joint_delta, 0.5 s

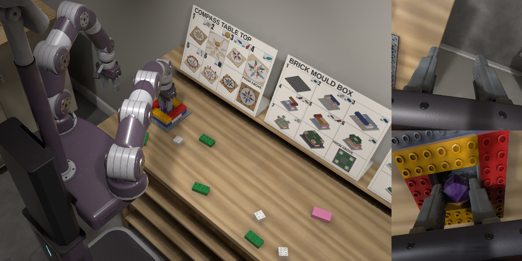R joints -34 71 12 42 -1 53 33, 527 126 58, 3 0 -100, -4 100 0, 35. L joints 22 20 35 98 0 27 -11, 394 322 131, 0 0 -100, -19 98 0, 48. Torso joints 805. Base. Camera -408 -893 1448, 49 44 -75, 68 -73 2

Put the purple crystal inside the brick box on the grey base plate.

R500517500491500492500496 B500500500
